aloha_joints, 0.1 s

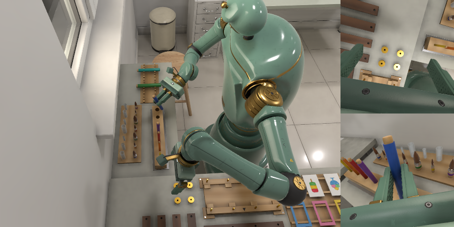R joints 42 24 -62 129 11 -67 -113, 485 41 864, 74 60 -29, 60 -79 -10, 15. L joints 121 91 -86 120 -126 113 -8, 445 443 982, 31 0 -95, 1 -100 0, 110. Torso joints 202. Base. Camera 483 788 1809, -4 -58 -81, -100 7 0
[2.111, 1.595, -1.493, 2.093, -2.194, 1.972, -0.143, 1.00, 0.727, 0.414, -1.087, 2.256, 0.197, -1.173, -1.970, 0.13, 0.202, 0.000, 0.000, 0.000]

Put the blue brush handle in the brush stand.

[2.110, 1.595, -1.494, 2.093, -2.194, 1.972, -0.143, 1.00, 0.716, 0.382, -1.137, 2.161, -0.055, -0.931, -1.992, 0.00, 0.202, 0.000, 0.000, 0.000]
